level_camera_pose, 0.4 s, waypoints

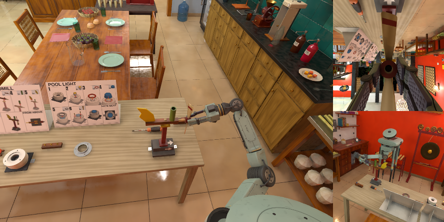R 180 750 649, -93 35 -14, 15 1 -99, 30. Base. Camera 1020, 5 73 68, 100 -7 0
R545688412407535486515501401030 B500500500

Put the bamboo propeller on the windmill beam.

R543688412407535486515501401000
